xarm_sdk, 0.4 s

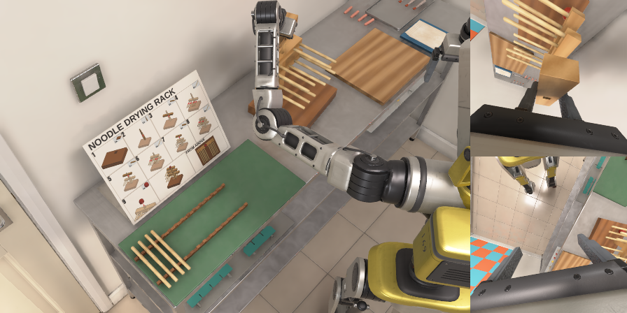R 340 29 445, 0 0 -100, 0 100 0, 110. L 562 475 351, 61 -17 -77, 26 97 -1, 40. Base. Camera -570 427 1253, 58 10 -81, 17 -99 0
right.set_servo_cartesian([340.1, 28.9, 444.9, -180.0, 0.1, -180.0])
right.set_gripper_position(850)
left.set_servo_cartesian([562.3, 475.5, 351.2, -179.5, 39.6, 165.5])
left.set_gripper_position(308)
base.move(0.0, 0.0, 0.0)

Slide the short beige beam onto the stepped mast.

right.set_servo_cartesian([340.1, 28.8, 444.9, -180.0, 0.0, -180.0])
left.set_servo_cartesian([619.5, 476.1, 337.0, -180.0, 40.1, 153.9])
left.set_gripper_position(229)
